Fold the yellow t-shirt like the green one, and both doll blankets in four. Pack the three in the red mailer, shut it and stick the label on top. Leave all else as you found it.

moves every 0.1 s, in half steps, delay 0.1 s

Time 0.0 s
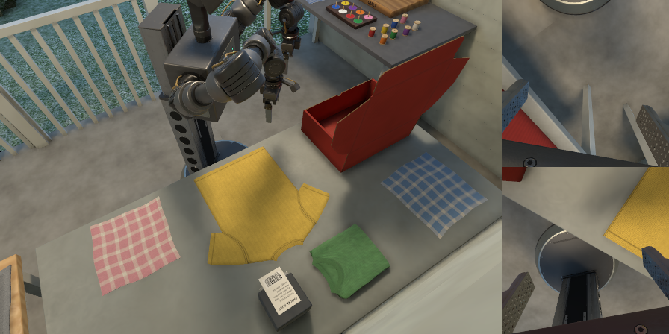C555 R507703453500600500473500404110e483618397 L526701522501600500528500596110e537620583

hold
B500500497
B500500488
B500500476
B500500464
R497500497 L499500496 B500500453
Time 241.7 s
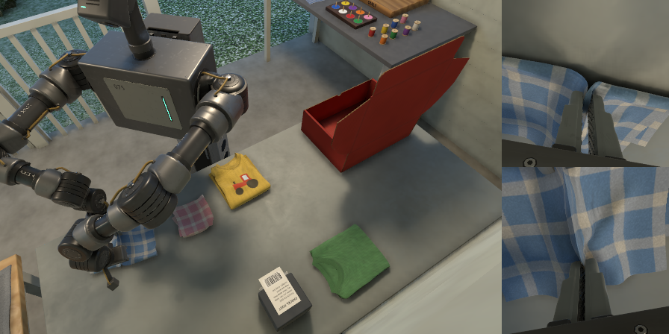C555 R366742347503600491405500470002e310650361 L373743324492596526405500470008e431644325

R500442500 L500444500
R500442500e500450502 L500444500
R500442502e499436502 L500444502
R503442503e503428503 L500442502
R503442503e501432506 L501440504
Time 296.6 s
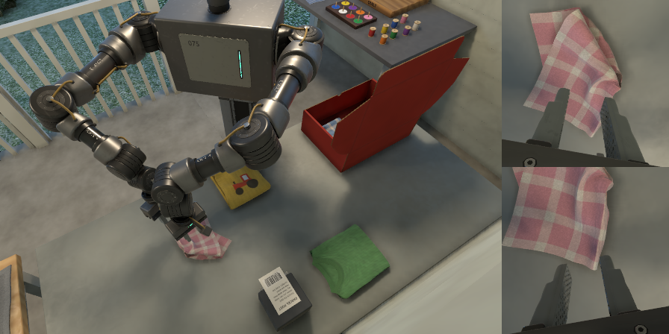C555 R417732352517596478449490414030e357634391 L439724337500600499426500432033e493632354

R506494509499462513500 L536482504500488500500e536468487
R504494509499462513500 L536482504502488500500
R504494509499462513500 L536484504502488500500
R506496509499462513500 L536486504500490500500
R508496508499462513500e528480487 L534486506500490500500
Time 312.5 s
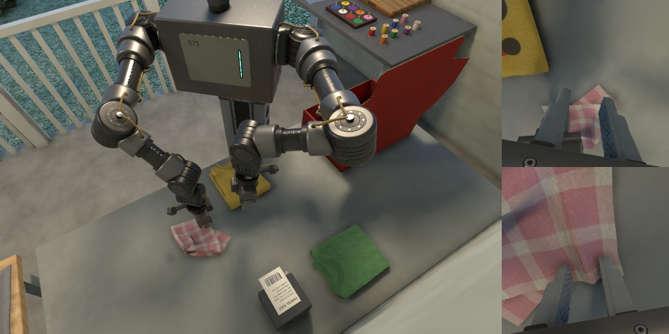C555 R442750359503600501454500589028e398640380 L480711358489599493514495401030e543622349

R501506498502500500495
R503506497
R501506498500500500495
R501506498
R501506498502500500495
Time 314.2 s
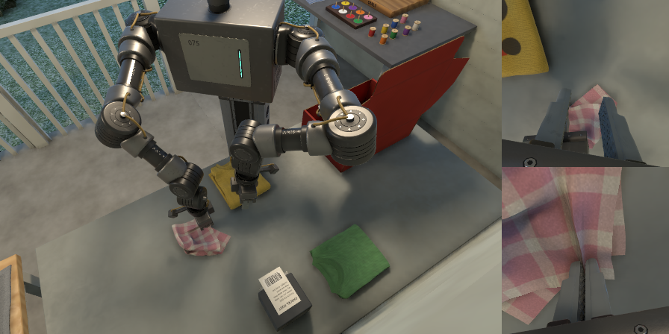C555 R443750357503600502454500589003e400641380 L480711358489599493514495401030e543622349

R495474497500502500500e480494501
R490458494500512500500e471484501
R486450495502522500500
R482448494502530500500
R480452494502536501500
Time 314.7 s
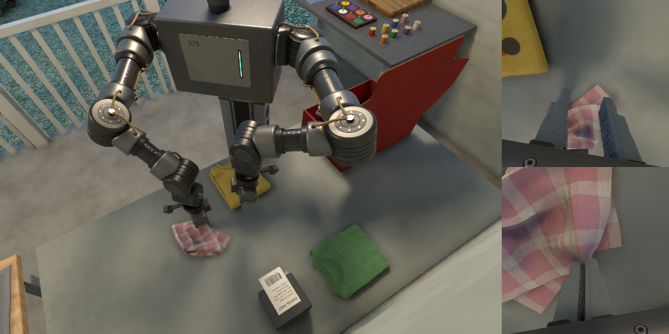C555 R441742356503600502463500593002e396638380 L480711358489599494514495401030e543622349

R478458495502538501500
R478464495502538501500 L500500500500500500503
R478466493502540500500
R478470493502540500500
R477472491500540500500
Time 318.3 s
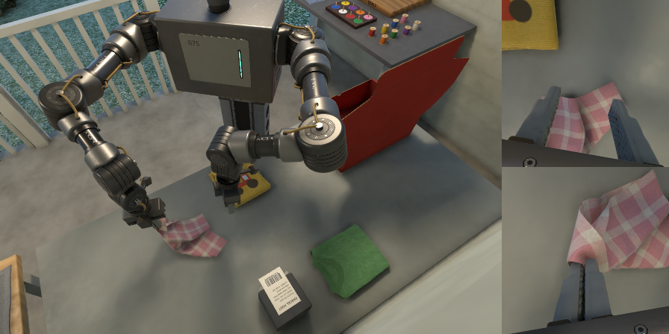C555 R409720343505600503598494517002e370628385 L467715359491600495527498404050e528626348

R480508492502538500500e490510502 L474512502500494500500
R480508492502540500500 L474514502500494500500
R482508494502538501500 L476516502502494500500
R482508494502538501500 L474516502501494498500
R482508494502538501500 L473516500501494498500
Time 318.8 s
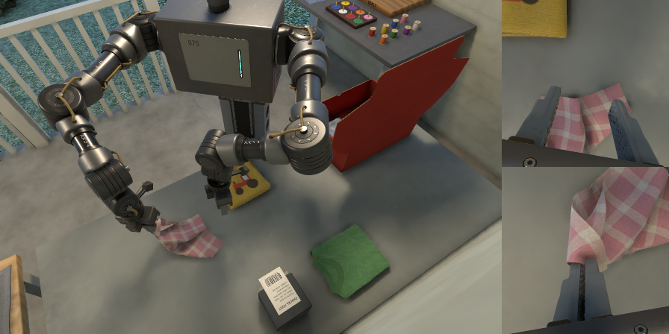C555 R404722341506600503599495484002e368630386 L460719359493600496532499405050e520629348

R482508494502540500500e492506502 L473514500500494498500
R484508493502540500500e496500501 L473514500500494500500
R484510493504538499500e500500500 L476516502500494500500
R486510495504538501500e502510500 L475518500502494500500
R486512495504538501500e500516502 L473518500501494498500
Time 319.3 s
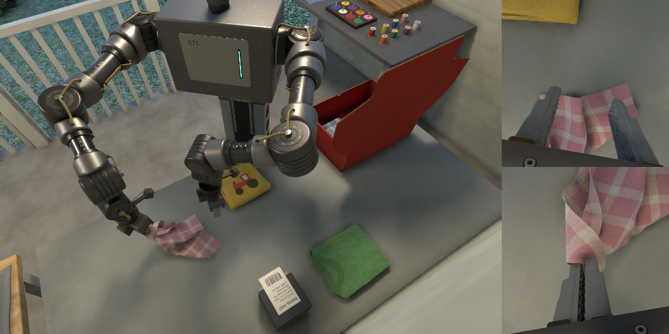C555 R400724339507600503588495452002e367631386 L453723359494600496537499407050e513632349

R485512495502538501500 L473518498501494498500
R485510495502538500500 L471518501500494500500
R485512497504538499500 L473520500500494500500
R489512496504538499500 L473518500502494500500
R489514496504538501500 L475520500501494498500
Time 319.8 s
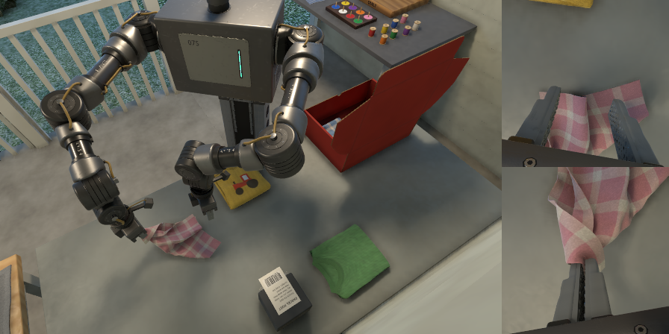C555 R396727338508600504567497426002e366636386 L447727359495600497542499409050e505636351

R491510496502532501500 L477518499
R493508497502522500500 L484514500
R496504499502512500500 L492506500500498500500
hold
hold
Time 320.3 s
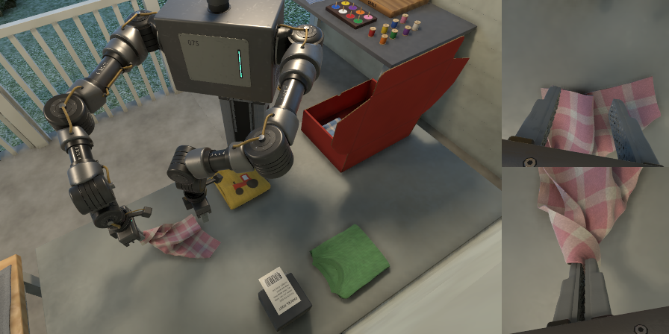C555 R394729337509599505548500412002e367639387 L442731359497600498544500410050e500639353

hold
hold
R500498502500504500500 L490504500498500499500
R500498502500512500500e494494501 L480510501495500497503
R501500504500518502500 L465516500492498494500
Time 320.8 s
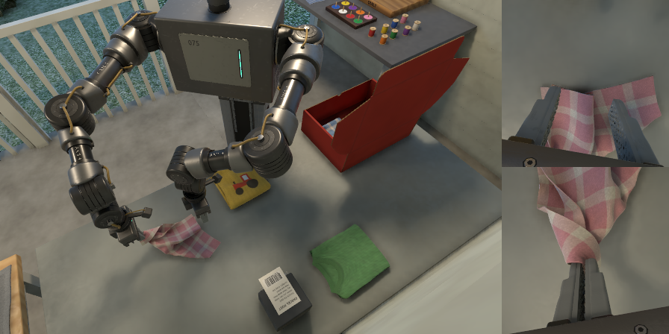C555 R394729337509599505546500411002e367639387 L441732359497600497545499411050e499639353

R499500506502524501500 L459522499490498492497e433504528
R502500510502526501500e493496504 L459524499490498492500
R503500512502528501500e491492504 L465526498490498492492
R503498512502526501500e491490504 L473526498489496490500
R505500513504526501500e491502506 L480528501488498491500
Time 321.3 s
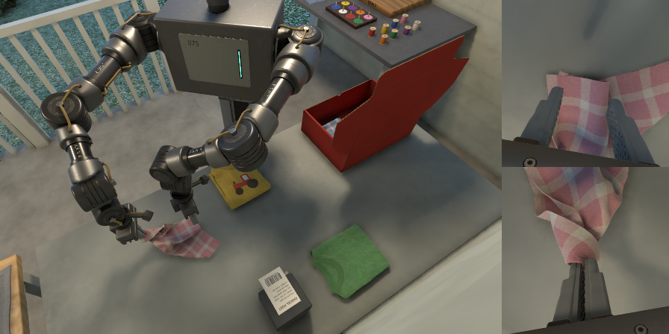C555 R394729339509600504526502403002e365637387 L432737358504599490546489412045e484641359

R506500515504528499500e486506509 L485526499
R506504517504530499500e486502509 L492528500495500497500
R505504519506532499500e487494507 L496528499
R507508521506532499500 L498528500
R506506519506526499500 L498522500
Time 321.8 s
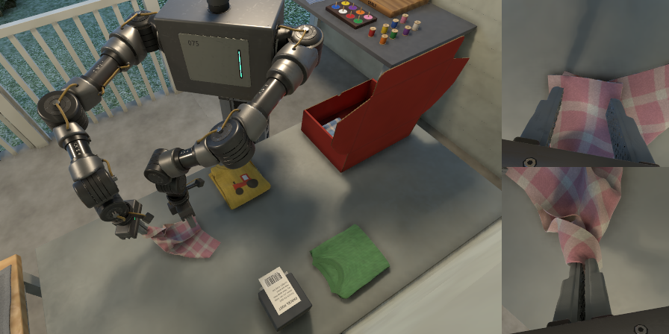C555 R396730343511599506501506400002e362637389 L429744358508598485546483413045e476646365

R506506515504520499500 L498518500
R502502510
hold
L502500500
R502500500
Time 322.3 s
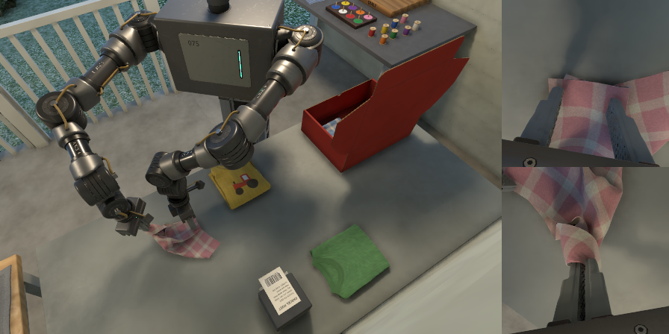C555 R396731346512599506489508401003e360639390 L429747358508598485546483413045e475649367

hold
hold
hold
L500502500
hold
L500504500
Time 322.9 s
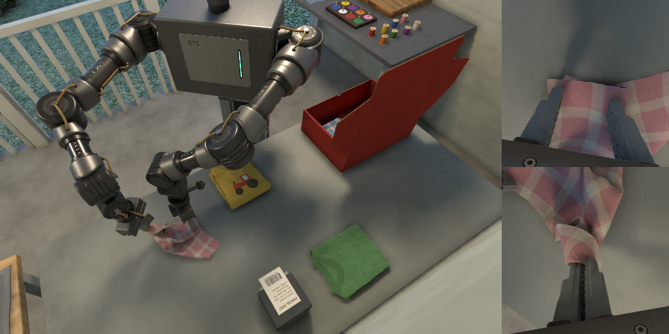C555 R396731346512599506489508401003e360639390 L429748358508598485546483413045e475649366

hold
L500502500
L500502500
hold
hold
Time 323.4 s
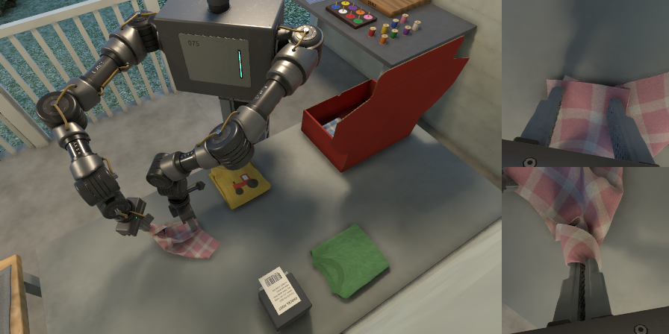C555 R396731346512599506489508401003e360639390 L429748358508598485546483413045e475649367

hold
hold
L502502500
hold
hold
L500502500
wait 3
L501504504
L498504511
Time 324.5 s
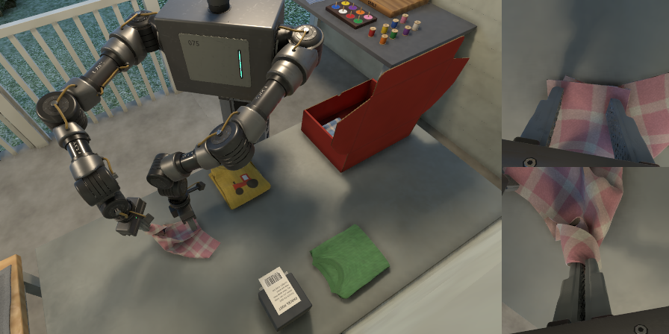C555 R397731346512599506489508401003e360639390 L429749358508599485546483413045e475650367

L498504519
L497504523
L497504523
L497506521
L499506521
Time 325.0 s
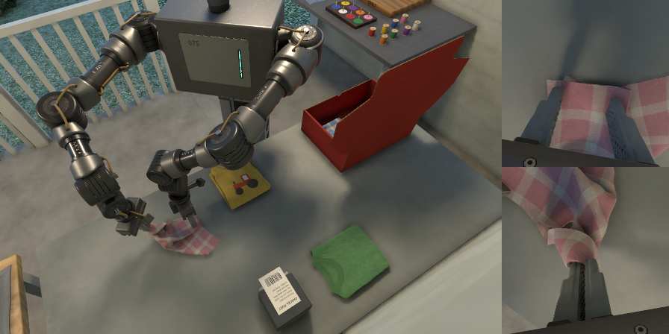C555 R397731346512599506489508401003e360639390 L428749362508599485547483413045e475650367

L499506523
L499506523
L497506523
L497506523
L497506523
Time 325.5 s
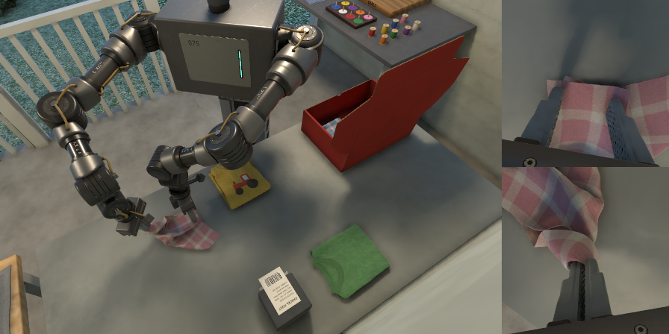C555 R397731346512599506489508401003e360639390 L428749367508599485547483413044e474651368

L497506523
L497506523
L498506519
hold
hold
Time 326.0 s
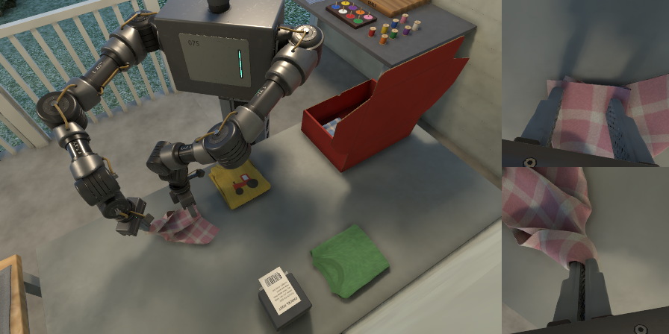C555 R397731346512599506489508401003e360639390 L427749371508599485547483413044e473651369

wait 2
L499504502496504499500
L499502502494508499500
L497502503490512500500
L496500501486516501500
L496500501484518500500
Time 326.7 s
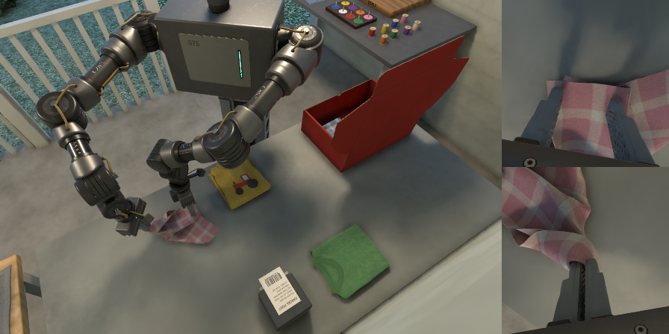C555 R397731346512599506489508401003e360639390 L427749372507598481543480412044e472651369

L498502500484520500500
L498502499484520502500
L498502499484520504500
L498502499484520504500
L498502499484520504500
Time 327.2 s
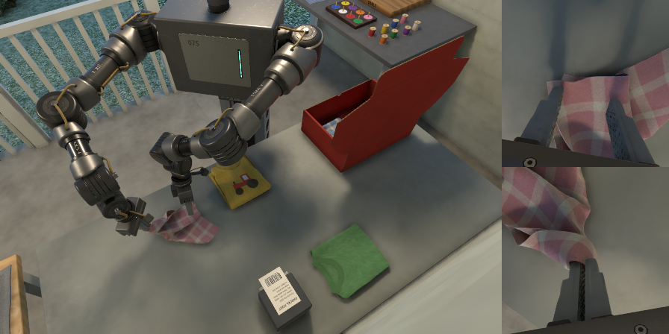C555 R396731346512599506489508401003e360639390 L425748372501595468529469409045e470650370

L498502499487516505500
L500504498490512502500
L501504498494506501500
hold
hold
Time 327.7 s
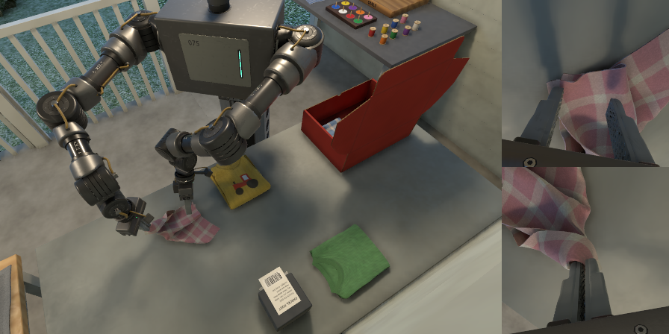C555 R397731346512599506489508401003e360639390 L425747372493591460519462410045e470649371

hold
L504504501500502500500
L507504504
L511504510498504500500
L511506514498506500500
L512508516500506500500
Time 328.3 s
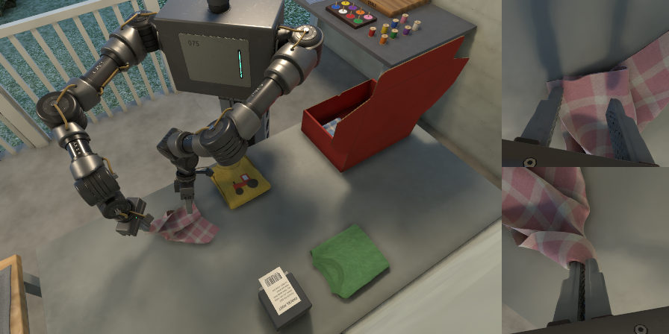C555 R397731346512599506489508401003e360639390 L426747373492591460518462410044e471649370

L512508516500506500500
L514508517500506500500
L514510517500506500500
L514510517502506500500
L515512519502506500500
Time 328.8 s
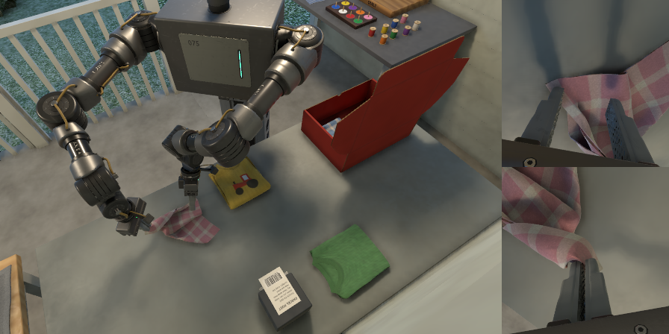C555 R397731346512599507489508401003e360639390 L428747376489591460514461409044e472650369

L515512519502506500500
L517512521502506500500
L517512521501506498500
L518512523501506498500
L518514525503506497500
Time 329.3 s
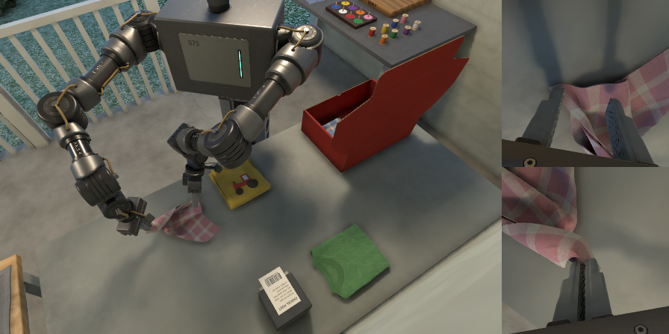C555 R397731347512599507490509401003e360639390 L430747379486591460511461408043e473650368

L518514525503508497500
L518514523
L515516521503506497500
hold
R498500499498502500495 L508514506
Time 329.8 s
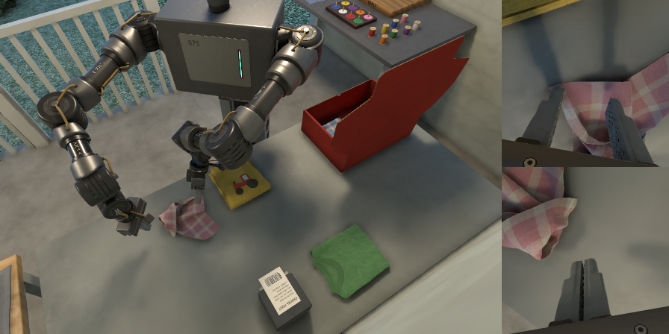C555 R397731346512599507489508401001e360639390 L433747383483591461508462408043e474651368

R500500500500500500500 L500500500500500500500
L500500498
R502500500
hold
hold
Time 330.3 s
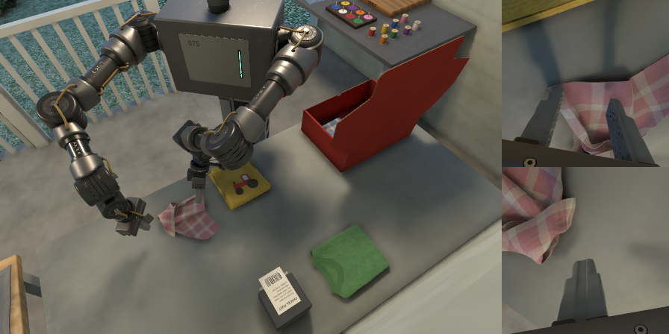C555 R397731346512599507489508401000e360639390 L433747383483591462507462408045e474651368

R500494500500500500514 L500488498
R500490500500500500518 L500472498
R500486502500504500500 L501454498501504498500
R501486506500510500524 L504450499506508492505
R505488519499518502500e480486511 L511450487511514487500
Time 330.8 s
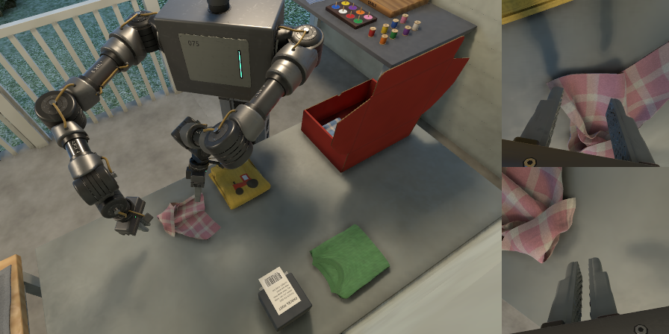C555 R396729346512599507489508401016e359638390 L433742383483591462506463407045e474647367

R508492535499524502508e471486515 L521456475514520482503
R512496551499526502500e463494519 L530462460518522479500
R518498558500528502507e468504520 L533470457518522481500
R519498557500528502500 L533478455519524483500
R525498554499528502503 L531486456517524486500
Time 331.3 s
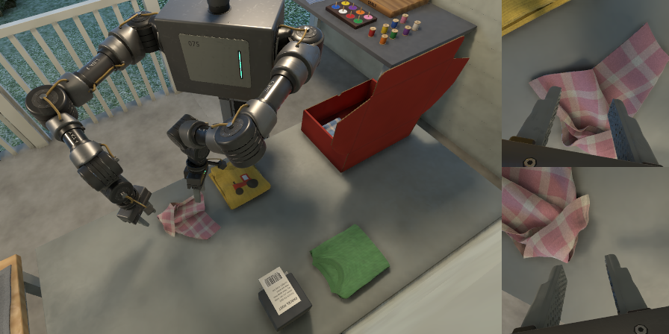C555 R399727355511599503469506405041e352637394 L439732377492597476487475404049e484636359

R531504552499530502500 L526498455516526490504
R534504550496534501503 L520500454516530498500
R538506549496534501500e502510500 L518502455515532503497
R544508549499534502503e514492489 L516504455515532503500
R548508546499534502500e526498482 L514504456515530501500
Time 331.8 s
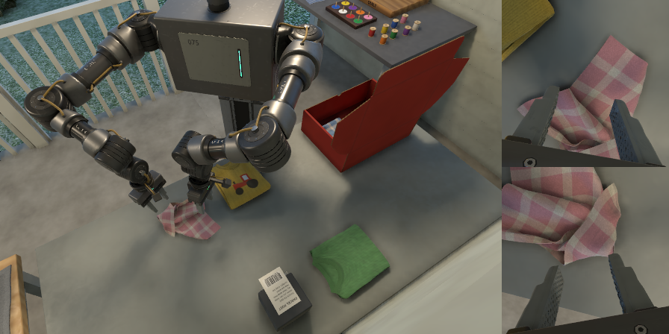C555 R406728368510600498445503417047e349640396 L445730365494599491462489408053e499633352

R549510544499534502500e532508480 L511506458513530503500
R550516540498532500500e539522481 L508510463511528504500
R551520535498528500500e547510475 L506514464509524502500
R553526533498526500500e553504471 L502520467506522501500
R552530529498524500500 L499526467504520501500
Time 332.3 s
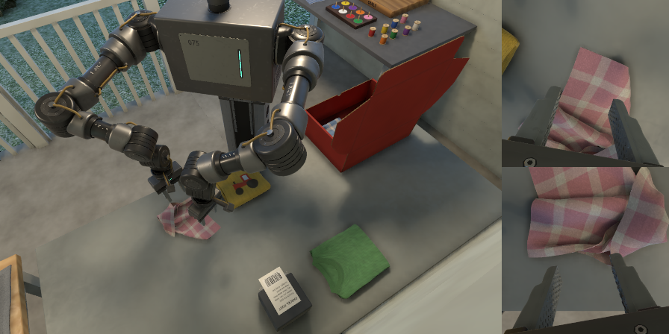C555 R418731378507600494424501435050e358641391 L447732355493600503441498419050e506633350

R543530527498520500500 L498526474502518501500
R531524519498516500500 L498520482500514502500
R517512510 L498510492
L500504498500502500500
hold
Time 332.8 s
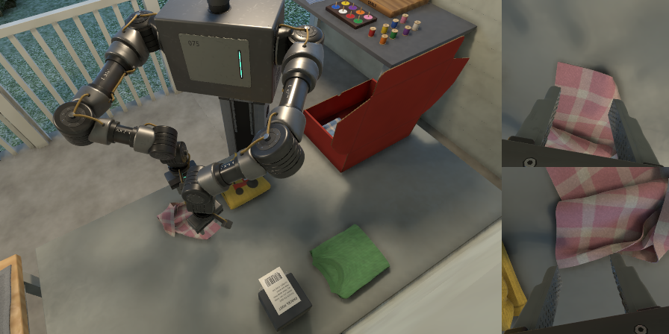C555 R428737384505599491415500448050e368646387 L447738350492599507431499428050e505636351

hold
R500498500502494500500 L500504500
R502498501502488500500 L500510502500500498500
R502496501502480500500 L499518502497502497500
R503496503502472500500 L497520503
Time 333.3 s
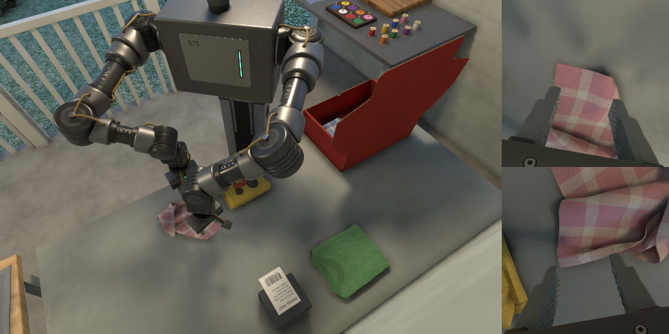C555 R428737384506600492417500445050e368645387 L447738350493599507431500428050e504637351

R503494503504470499500 L497522503497504497500
R505496503504470499500 L499522502497504497500
R506496501502470500500 L500522502497502497500
R505498503502468500500 L502520500498502499500e489504505
R505500503500468500500 L500518500e491504504
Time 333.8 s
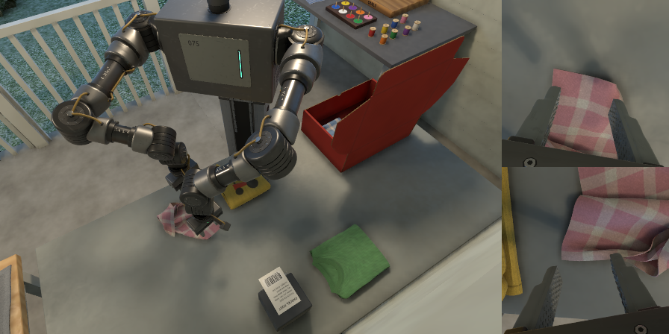C555 R429736385508600496433502426050e368644387 L446744350496600505429500430050e500640352

R503500503498470500500 L498516500498500500500e495508503
R503500503498470500500 L500516500
R504500501499470502500 L500514500
R504500501499474502500e507490494 L500512500
R502500501498482500500 L500510500
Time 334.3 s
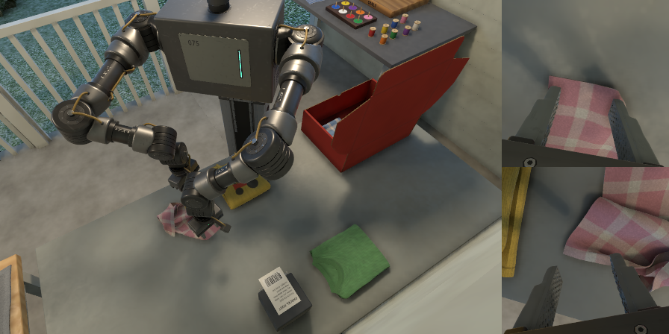C555 R430736385508600497455501411050e369644386 L446748350496600504429500430050e499642353

R500500502498490500500
hold
hold
hold
L500502500
L500504500
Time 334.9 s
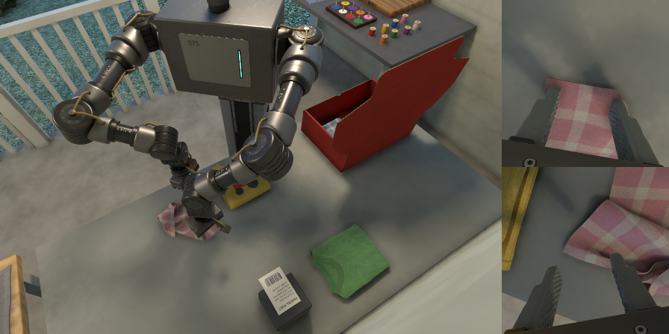C555 R430736385508600497463500407050e370643386 L446749350496600504429500430050e499643353

L500506502
L500506502
L500508502
hold
L500508502
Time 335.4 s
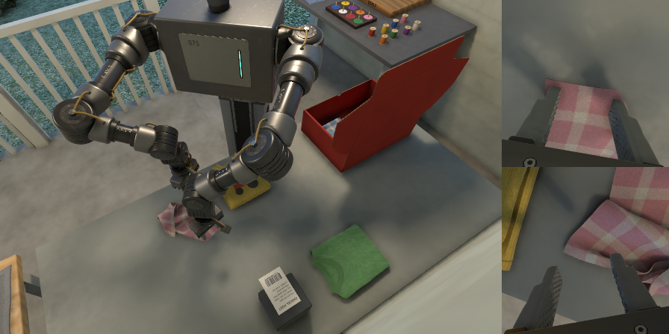C555 R430736385508600497463500407050e370643386 L446750350496600503429499430050e499644354

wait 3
L500508502502500500494
hold
L500506502
hold
L502508501501500498495
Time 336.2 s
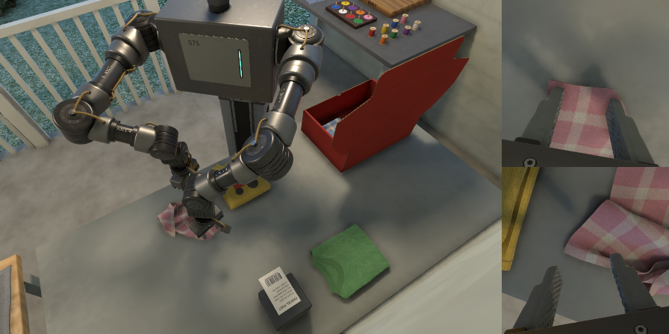C555 R430736386508600497463500407050e370643386 L446750350496600503429499430044e499644354

hold
hold
L502506501
L502506501502500500495
L502508501
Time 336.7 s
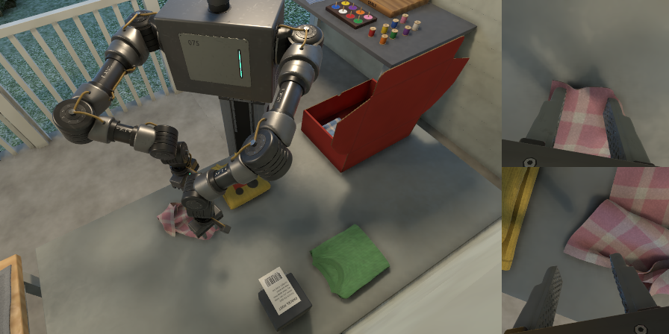C555 R430736386508600497463500407050e370643386 L446750350496600503429499430039e498644354

L503508503
hold
L503508503502500500494
hold
hold
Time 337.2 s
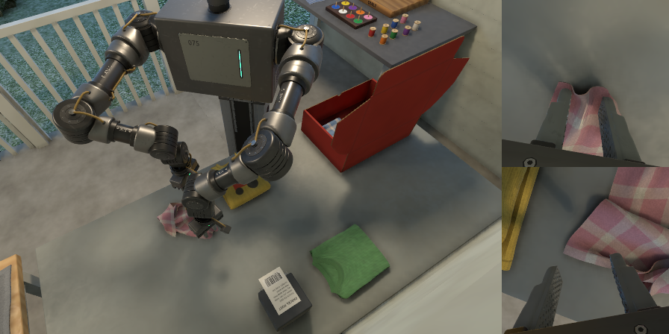C555 R430736385508600497463500407050e370643386 L446750350495600503429499430029e498644354

hold
L502506501501500498495
hold
L502508501
hold
L503508503502500500495
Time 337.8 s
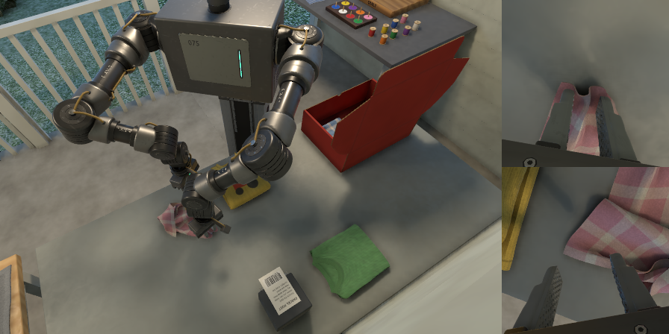C555 R430736386508600497463500407050e370643386 L446750350496600503429499430024e498644354

hold
hold
hold
L503508503501500498495
hold
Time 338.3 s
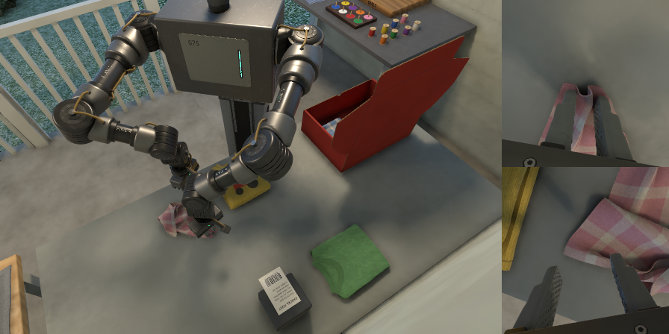C555 R430736385508600497463500407050e370643386 L446750350496600503429499430014e498644354

hold
hold
L503506503502500500495
L503508503
hold
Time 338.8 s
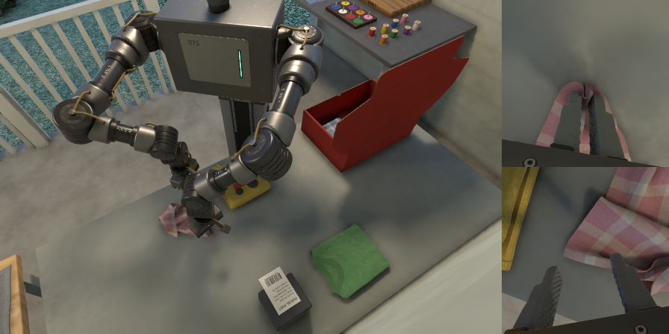C555 R430736385508600497463500407050e370643386 L446750350496600503429499430010e498644354

hold
L502508501502502500497
hold
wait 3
L502506501
hold
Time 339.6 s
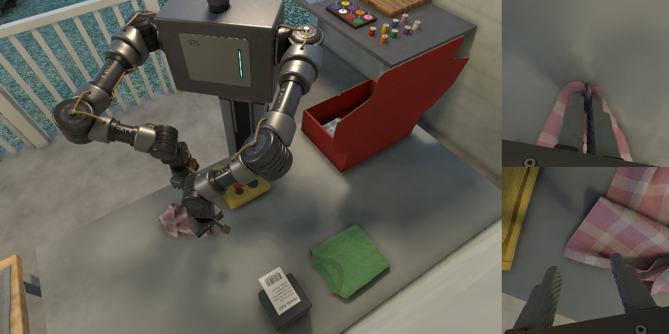C555 R430736386508600497463500407050e370643386 L446750350496600503428499430005e498644354

hold
L500508502
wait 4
L500506500
hold
hold
L500508502
hold
hold
L500506500
hold
L500508502
hold
hold
L500506500
hold
L500508502
hold
hold
hold
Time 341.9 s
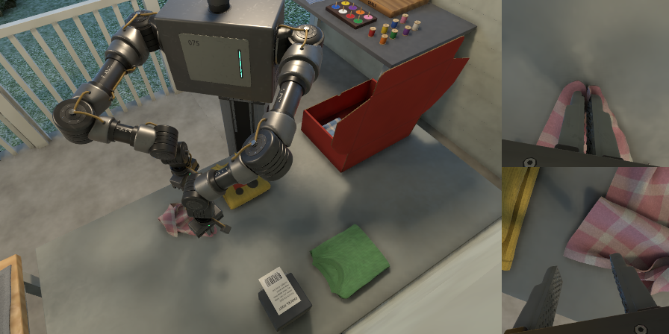C555 R430736386508600497463500407050e370643386 L446750350496600503428500430005e498644354

hold
hold
L500506500
hold
L500508502
hold
hold
hold
hold
L500506500
hold
hold
L500508502
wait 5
L500506500
hold
hold
L500508502
hold
hold
hold
hold
L500506500
hold
hold
hold
R501500498500494500500 L500504502
R503500497502486500500 L502500500
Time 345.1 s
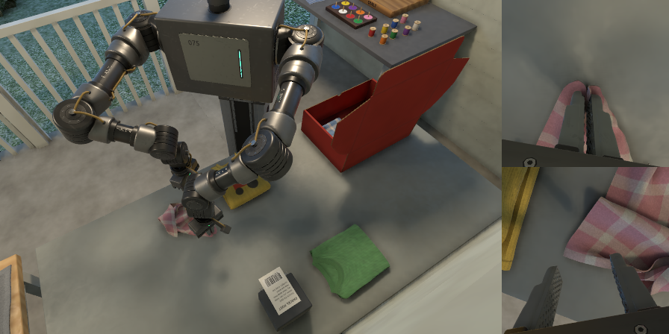C555 R430736386508600497463500407050e370643386 L446750350496600503428500430005e498644354

R506500499502478500500 L502494500
R506500499502472500500 L501488498500500500495
R506498499500468500500 L503484497
R506498499500468500500 L505482497
R508500498500468502500 L507484496
